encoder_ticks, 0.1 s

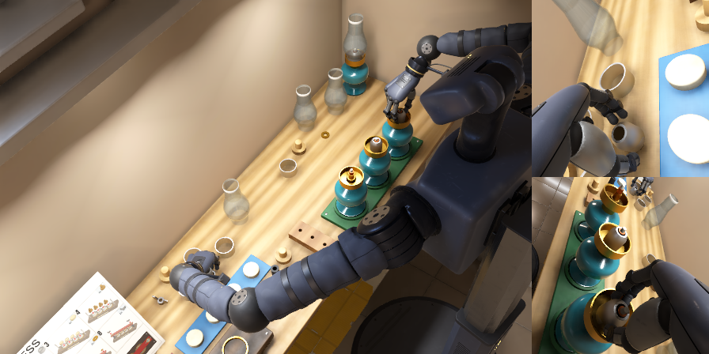R joints 70 75 -90 102 116 -53 -67, 440 -307 187, -1 0 -100, 19 98 0, 30, tips 15 24 125, 24 69 126, 6 69 125, -10 43 56, -22 42 51. L joints 46 59 -76 58 129 -44 -84, 519 441 31, 0 0 -100, -62 78 0, 47, tips 15 -16 125, 24 -78 125, 6 -78 125, -10 -40 66, -21 -39 59. Torso joints 858. Base. Camera -246 708 1479, 50 -34 -79, -68 -73 -11
2840,2898,1025,3210,3370,1449,1285,30,15,24,125,24,69,126,6,69,125,-10,43,56,-22,42,51,2567,2724,1189,2707,3517,1551,1095,47,15,-16,125,24,-78,125,6,-78,125,-10,-40,66,-21,-39,59,858,0,0,2048

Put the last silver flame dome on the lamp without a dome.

2840,2897,1025,3209,3370,1449,1285,15,16,31,124,23,65,124,6,66,124,-10,44,56,-21,41,52,2567,2724,1189,2707,3517,1551,1096,42,15,-21,125,24,-74,125,6,-74,125,-10,-40,66,-21,-39,59,857,0,0,2048
